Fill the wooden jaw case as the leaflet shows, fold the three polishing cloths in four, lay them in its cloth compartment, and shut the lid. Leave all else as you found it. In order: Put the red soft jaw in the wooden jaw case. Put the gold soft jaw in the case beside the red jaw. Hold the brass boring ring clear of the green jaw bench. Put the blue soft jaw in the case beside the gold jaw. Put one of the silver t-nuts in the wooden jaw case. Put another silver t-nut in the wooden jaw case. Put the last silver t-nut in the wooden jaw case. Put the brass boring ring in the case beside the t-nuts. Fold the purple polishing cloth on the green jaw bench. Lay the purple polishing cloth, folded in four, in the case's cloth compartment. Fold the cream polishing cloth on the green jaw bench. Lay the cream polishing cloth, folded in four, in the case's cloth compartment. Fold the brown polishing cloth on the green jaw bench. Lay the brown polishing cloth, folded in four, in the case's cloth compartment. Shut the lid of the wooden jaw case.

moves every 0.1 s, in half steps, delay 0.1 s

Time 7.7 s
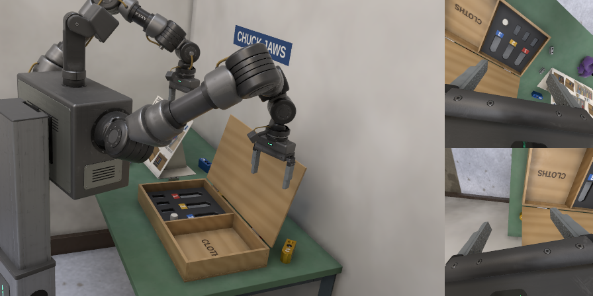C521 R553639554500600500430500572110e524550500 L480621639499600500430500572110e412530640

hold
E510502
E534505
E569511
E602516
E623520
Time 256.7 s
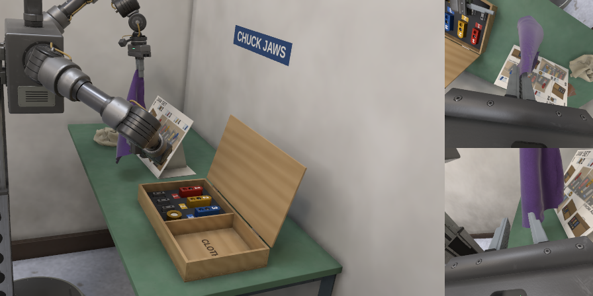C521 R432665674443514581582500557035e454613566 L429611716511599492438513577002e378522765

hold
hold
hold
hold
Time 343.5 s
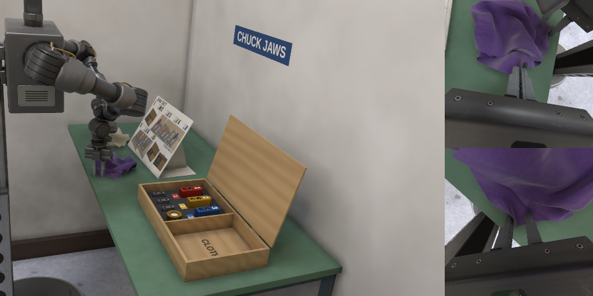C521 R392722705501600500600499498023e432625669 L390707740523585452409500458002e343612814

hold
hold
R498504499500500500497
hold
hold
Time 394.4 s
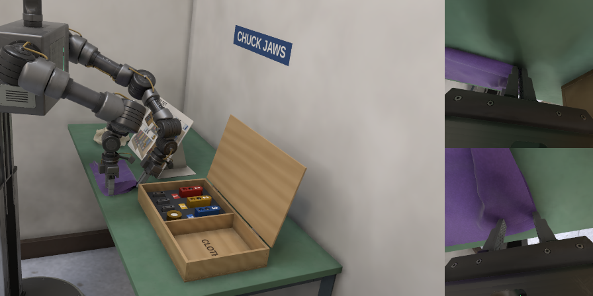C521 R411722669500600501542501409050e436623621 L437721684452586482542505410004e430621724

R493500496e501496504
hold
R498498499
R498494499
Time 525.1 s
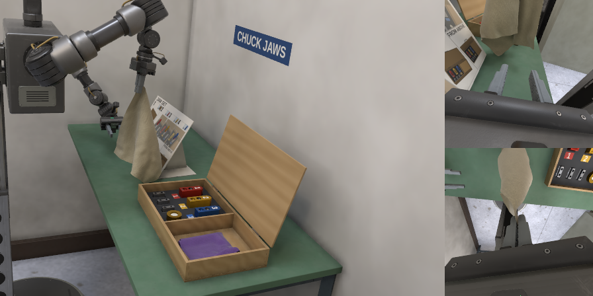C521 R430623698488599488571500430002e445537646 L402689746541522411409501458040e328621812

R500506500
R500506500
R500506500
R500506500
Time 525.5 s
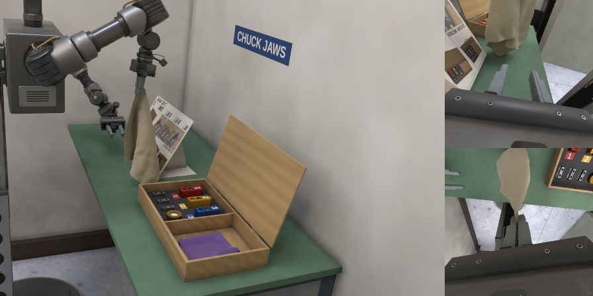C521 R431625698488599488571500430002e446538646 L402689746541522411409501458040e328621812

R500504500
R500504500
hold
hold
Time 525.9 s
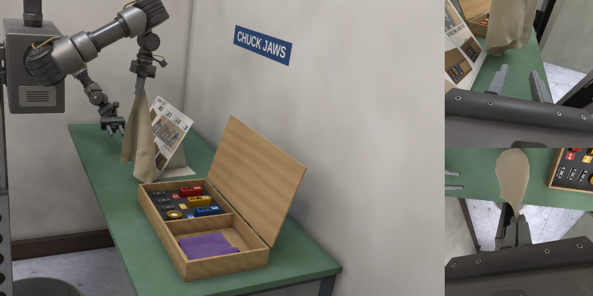C521 R431626698488599488571500430002e446538646 L402689746541522411409501458040e328621812

hold
hold
hold
hold
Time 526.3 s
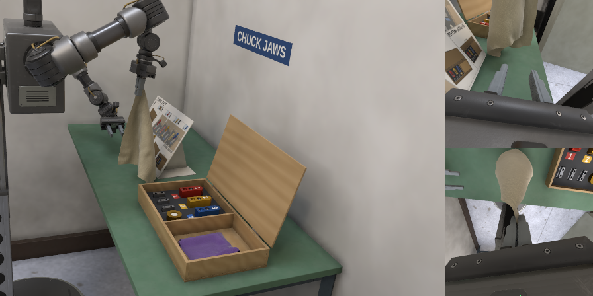C521 R431626698488599488571500430002e446539647 L402689746541522411409501458040e328621812

hold
hold
hold
hold
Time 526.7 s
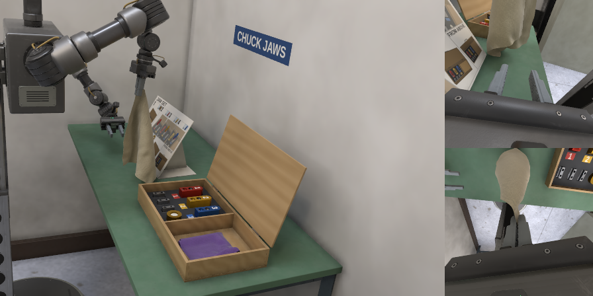C521 R431626698488599488571500430002e446539647 L402689746541522411409501458040e328621812

hold
hold
hold
hold
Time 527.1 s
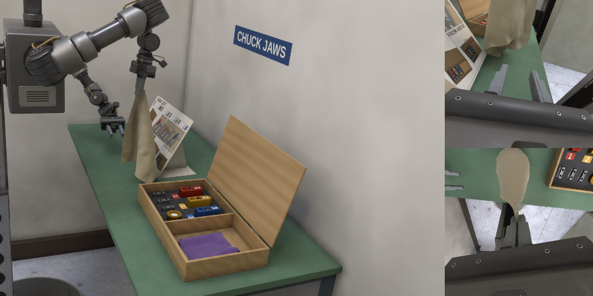C521 R431626698488599488571500430002e446539647 L402689746541522411409501458040e328621812

hold
hold
hold
hold
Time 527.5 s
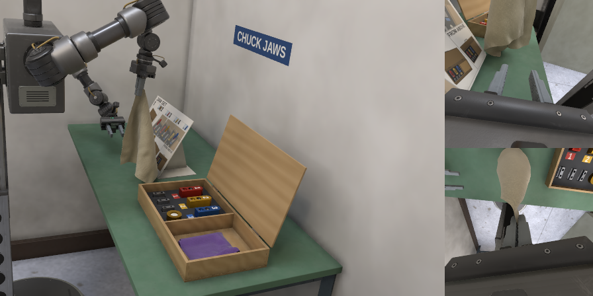C521 R431626698488599488571500430002e446539647 L402689746541522411409501458040e328621812

hold
hold
hold
hold
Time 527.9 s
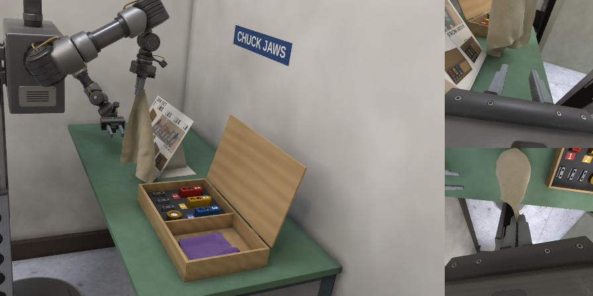C521 R431626698488599488571500430002e446539647 L402689746541522411409501458040e328621812

hold
hold
hold
hold
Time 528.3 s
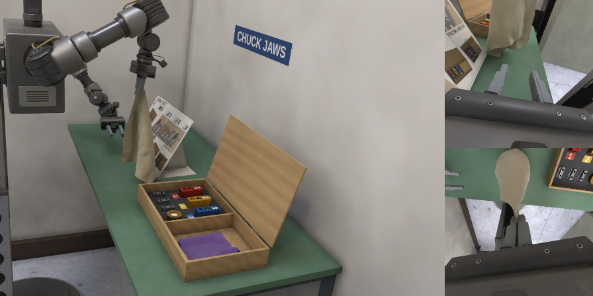C521 R431626698488599488571500430002e446539647 L402689746541522411409501458040e328621812

hold
hold
hold
hold
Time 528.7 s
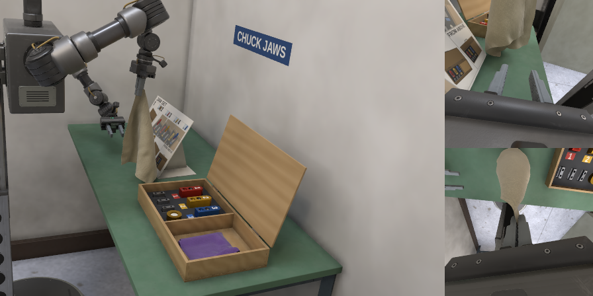C521 R431626698488599488571500430002e446539647 L402689746541522411409501458040e328621812

hold
R498498499499504502500
R498496499499508502500
R498492499498510503500
R498490499498512503500
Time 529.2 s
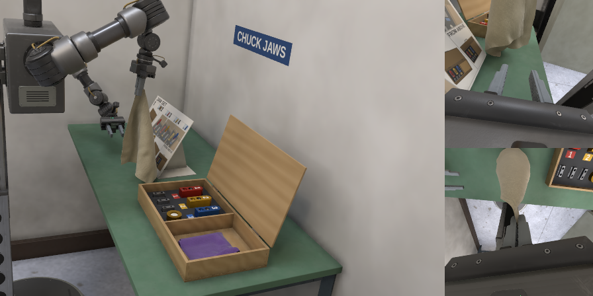C521 R430626698487598488569500428002e446539646 L402689746541522411409501458040e328621812

R498490499496512505500
R500490497496514505500e499496494
R498490496496516505500e496492495
R498488499496516505500e495488494
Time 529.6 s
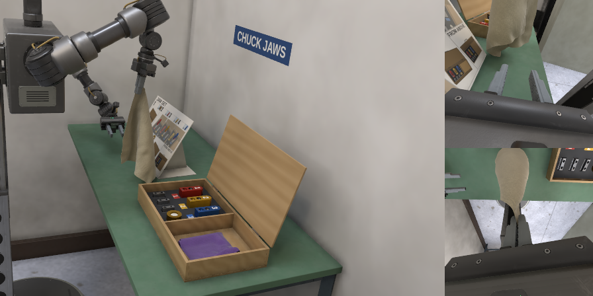C521 R430624698483598487563500422002e446538646 L402689746541522411409501458040e328621812

R497486498497518508500e496488495
R498486499497518508500e498490493
R497486498495520506500
R497486498495520506500
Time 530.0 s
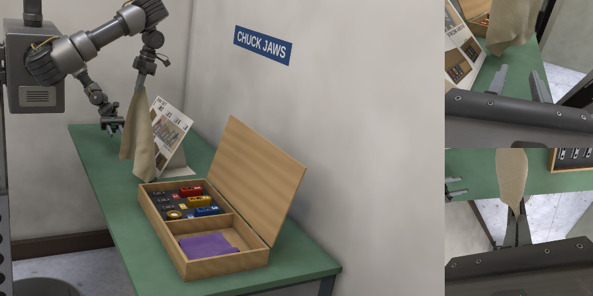C521 R430621698478597487555501416002e445536645 L402689746541522411409501458040e328621812

R497486498494524508500
R497488498496526509500
R497492498497530510500
R495494496497532510500
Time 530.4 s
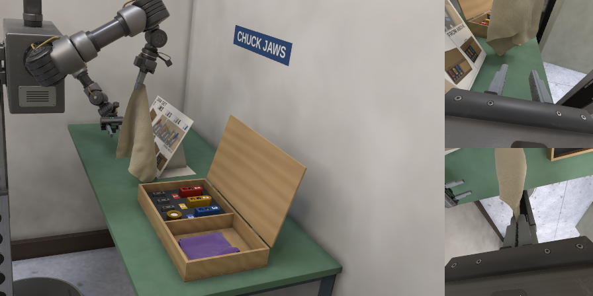C521 R429619698472595487542500409002e447537643 L402689746541522411409501458040e328621812

R495496496497536513500
R495496496497538513500
R495496496497538513500
R494496495497538513500
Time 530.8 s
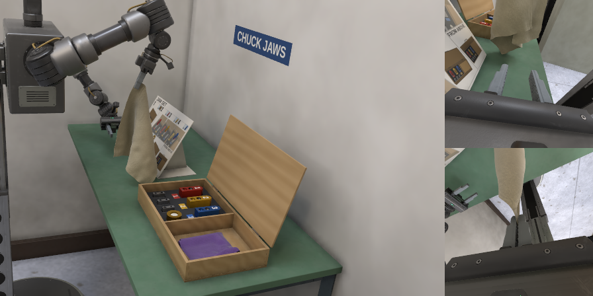C521 R428618697463592493521501402002e452542638 L402689746541522411409501458040e328621812

R494496495497538513500
R494498495499538514500
R494500498500536513500
R494504498502534511500
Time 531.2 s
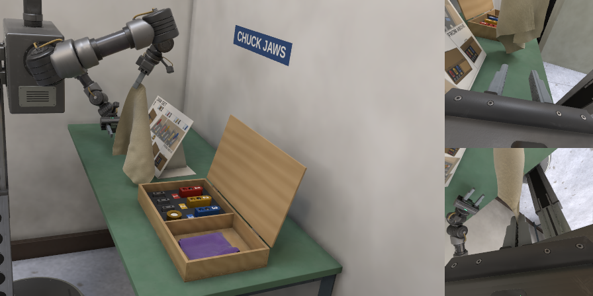C521 R427617696454589502496500400002e457548631 L402689746541522411409501458040e328621812

R494506498503534510500
R494506498504534511500
R492504497504532511500
R494506495504532511500
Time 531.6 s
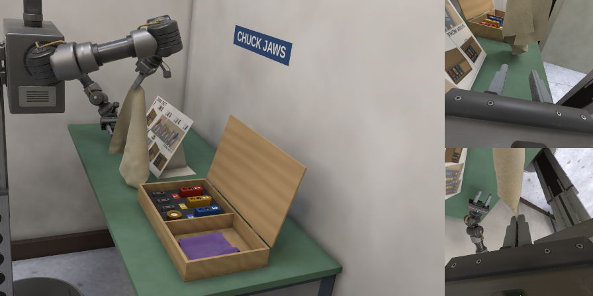C521 R426618696450586514474501403002e462556622 L402689746541522411409501458040e328621812

R494506495503530510500
R495506496503528510500
R496506499502522507500
R497508500502514504500
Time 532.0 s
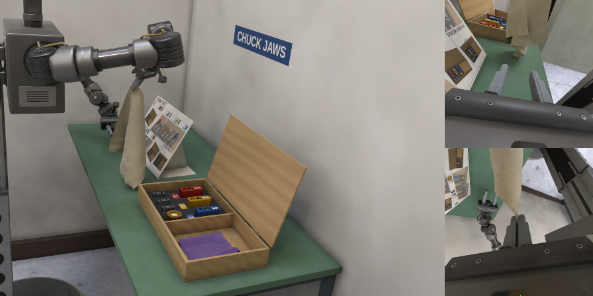C521 R425619696449582526456500410002e465563614 L402689745541522411409501458040e328621812

R498508499502506501500
R500510500
R500510500
R500510500
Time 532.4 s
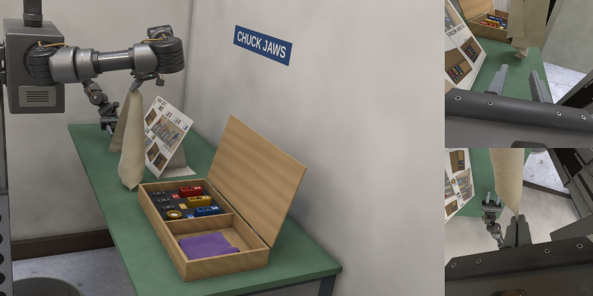C521 R425621695449581530450500413002e466567611 L402689746541522411409501458040e328621812

R500508500
R498508499
R498508499
R500508500
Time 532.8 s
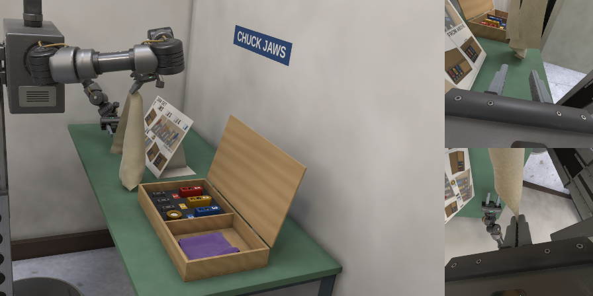C521 R425623695449581530450500413002e467568611 L402689746541522411409501458040e328621812

R500506500
R500506500
hold
R500504500
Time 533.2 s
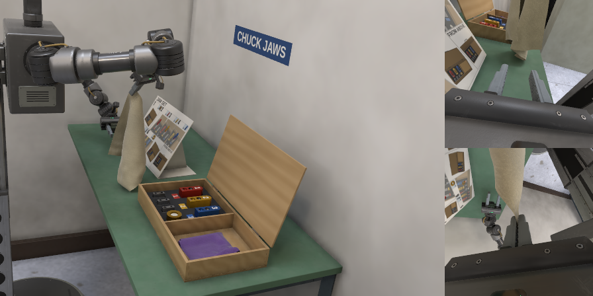C521 R425624696449581530450500413002e467568611 L402689746541522411409501458040e328621812

R500502500
hold
hold
hold
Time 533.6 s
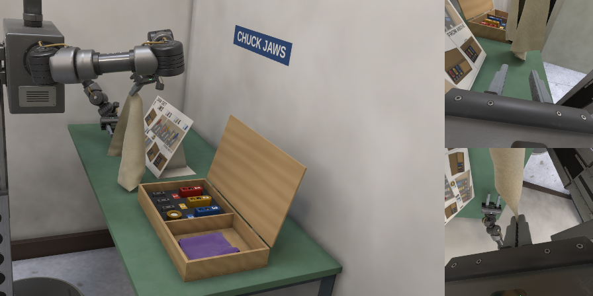C521 R425625696449581530450500413002e467569611 L402689746541522411409501458040e328621812

hold
hold
hold
hold
hold
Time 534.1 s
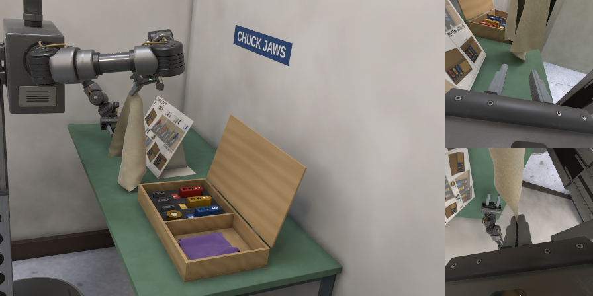C521 R425625696449581530450500413002e467569612 L402689746541522411409501458040e328621812

hold
hold
hold
hold
